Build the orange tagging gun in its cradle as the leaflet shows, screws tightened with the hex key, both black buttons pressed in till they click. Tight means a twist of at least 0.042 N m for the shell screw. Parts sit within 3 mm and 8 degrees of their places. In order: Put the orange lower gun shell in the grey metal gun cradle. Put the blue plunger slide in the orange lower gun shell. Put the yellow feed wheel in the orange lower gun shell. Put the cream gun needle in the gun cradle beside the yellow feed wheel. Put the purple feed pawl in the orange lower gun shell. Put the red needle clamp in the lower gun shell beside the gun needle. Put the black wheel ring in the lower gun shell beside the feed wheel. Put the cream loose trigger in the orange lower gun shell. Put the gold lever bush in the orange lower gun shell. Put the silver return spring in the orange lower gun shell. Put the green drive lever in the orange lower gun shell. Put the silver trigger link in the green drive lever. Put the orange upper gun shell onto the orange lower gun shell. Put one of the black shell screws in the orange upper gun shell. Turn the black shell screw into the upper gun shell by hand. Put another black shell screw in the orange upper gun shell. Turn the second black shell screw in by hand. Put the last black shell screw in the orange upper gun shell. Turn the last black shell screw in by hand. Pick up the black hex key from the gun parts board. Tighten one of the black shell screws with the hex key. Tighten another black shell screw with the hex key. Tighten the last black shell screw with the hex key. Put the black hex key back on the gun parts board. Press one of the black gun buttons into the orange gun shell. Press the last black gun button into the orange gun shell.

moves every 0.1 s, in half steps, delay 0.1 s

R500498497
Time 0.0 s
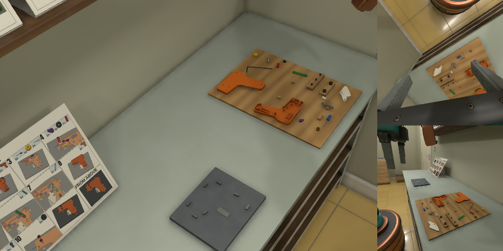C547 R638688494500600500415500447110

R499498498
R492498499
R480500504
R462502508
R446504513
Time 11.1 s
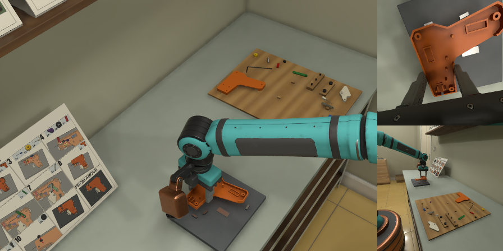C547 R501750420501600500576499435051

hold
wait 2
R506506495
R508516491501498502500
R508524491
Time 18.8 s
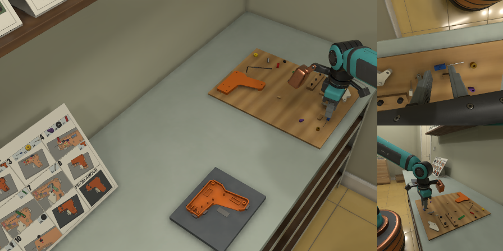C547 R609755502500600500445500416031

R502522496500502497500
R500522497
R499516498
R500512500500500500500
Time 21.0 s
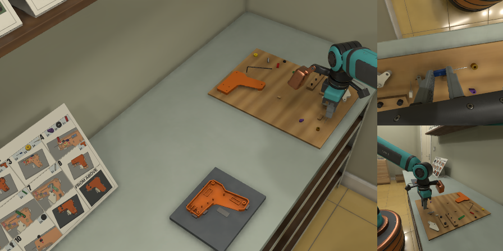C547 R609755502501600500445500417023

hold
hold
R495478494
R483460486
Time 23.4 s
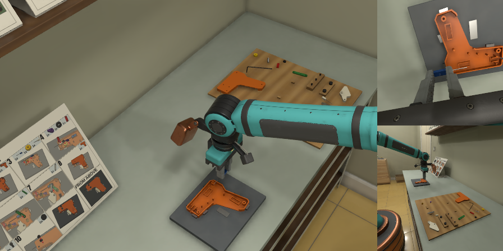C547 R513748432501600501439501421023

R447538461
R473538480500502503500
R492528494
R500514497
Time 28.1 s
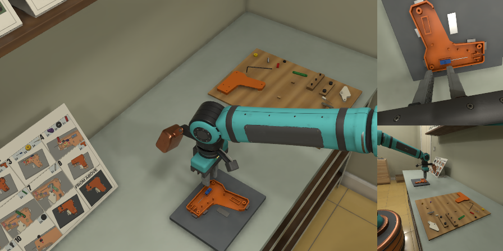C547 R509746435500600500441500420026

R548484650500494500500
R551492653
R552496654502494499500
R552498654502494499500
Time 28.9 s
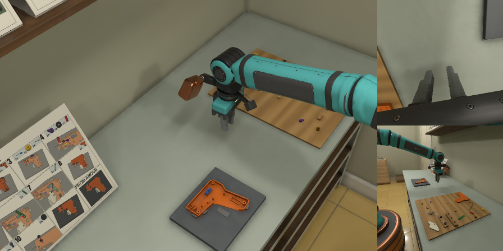C547 R525744488500600499446499416026

R553498656
R553498656503494500500
R550498655502494499500
R550500655502494499500
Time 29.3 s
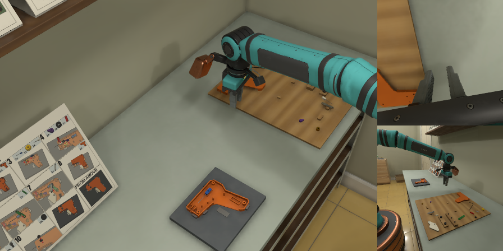C547 R534744514500600500449499414026

R549500654502494499500
R550500655
R549498654502494499500
R550500655
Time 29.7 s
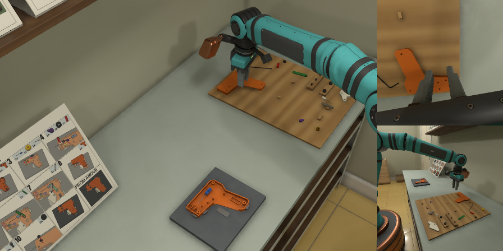C547 R541744537500600500451500413026

R549498654502494499500
R549498654
R549498654500494500500
R549502651
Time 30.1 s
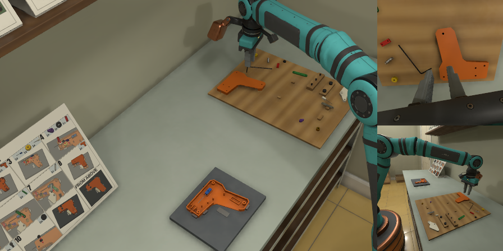C547 R549744562500600500453500412026

R548508647500494500500
R542522629
R532540601502496499500
R522550567
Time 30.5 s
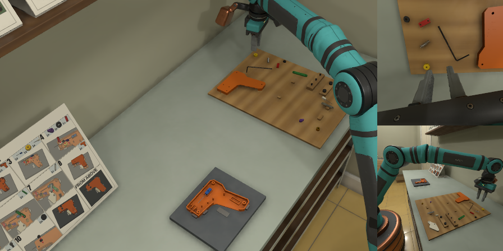C547 R556747585500600499455499410026

R510550534
R505536512503498500500
R500522500
hold
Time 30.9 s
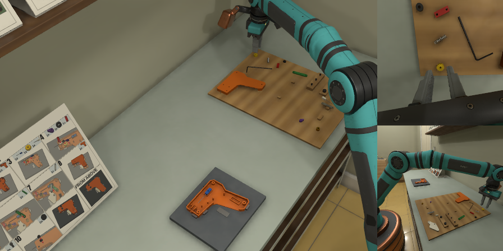C547 R558755589500600500457500410026

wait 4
R500496497
R499496496
hold
R498496494
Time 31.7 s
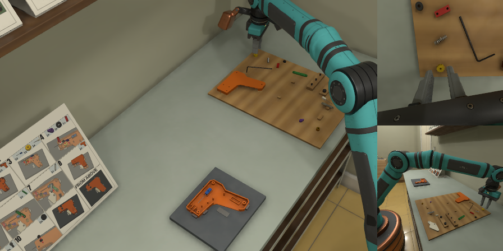C547 R558755589500600500457500410026

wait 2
R499496498
hold
R499498498
R499506498
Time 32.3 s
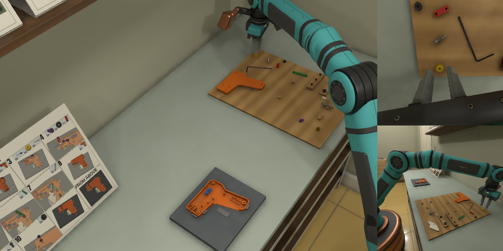C547 R557755589500600500457500410026

R500516500
R500522500
R500522500
R499514498
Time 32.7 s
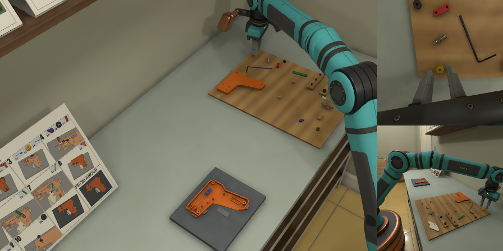C547 R557759589500600500457500410026

R500510497
R500506497
R500504497
hold
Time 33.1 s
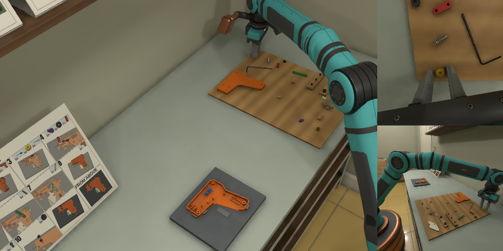C547 R557760590500600500457500410026

hold
hold
R500496497500500500488
hold
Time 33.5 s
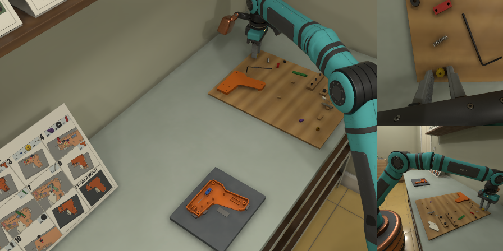C547 R557761589500600500457500410016

hold
hold
hold
R499492498
R499486498
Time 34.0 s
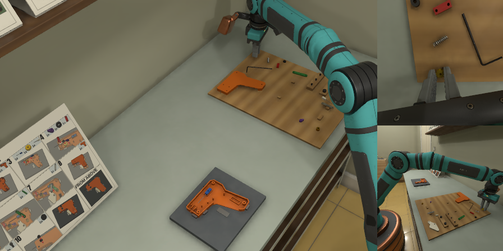C547 R557761589500600500457500410015

R499478498
R499470496
R500468497
R500470497
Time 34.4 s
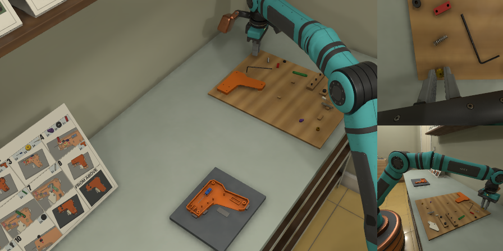C547 R557758589500600500457500410015

R499480498
hold
hold
R500496497
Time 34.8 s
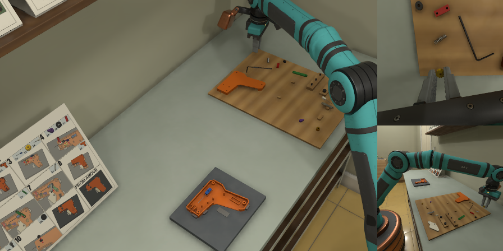C547 R557755589500600500457500410015

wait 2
R497476490
R494460477500498500500
R480448438
R468456399500496500500
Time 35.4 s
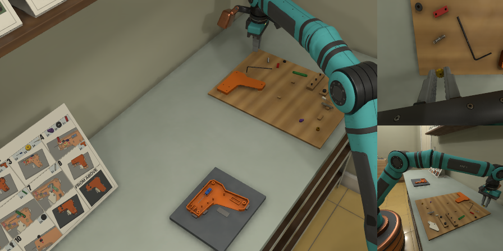C547 R557751588500600500457500410015

R456470365500496500500
R452482348500494500500
R451492343500494500500
R451496343500494500500
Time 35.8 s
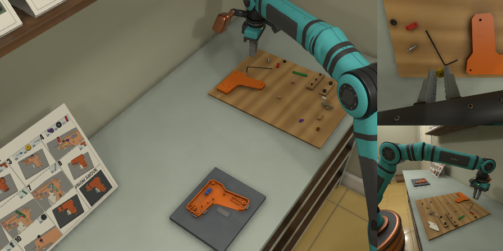C547 R550747567500600500459500409015

R451498343
R451498343500496500500
R451498343498496501500
R451496343498494501500
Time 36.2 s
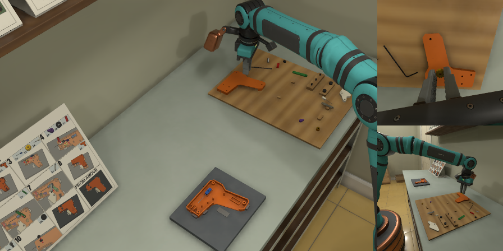C547 R542747541501600500462501408015

R451496343498494501500
R451496343
R451496343498494501500
R452496345
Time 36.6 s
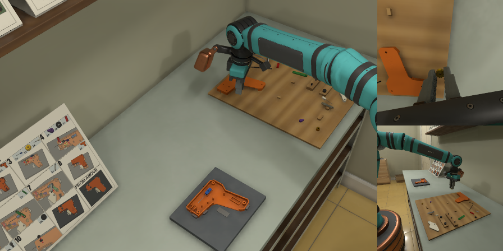C547 R534747516500600500465500406015

R454498344498494501500
R454498344
R453498342500494500500
R451496343
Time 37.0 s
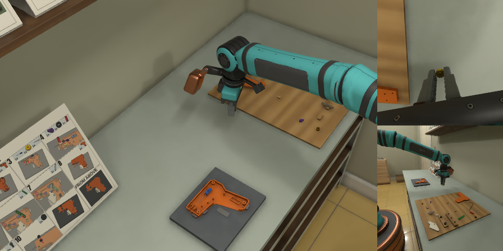C547 R526747490500600500467500405015

R451496343498494501500
R451496346
R452498345498494501500
R452496345
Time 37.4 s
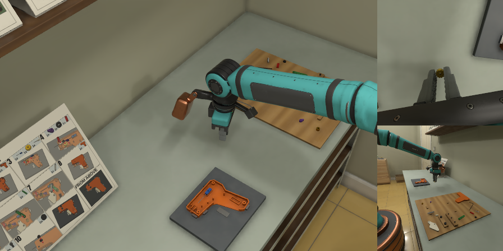C547 R517747464500600501470501405015

R452496345498494501500
R452496345
R452498348498494501500
R454502354
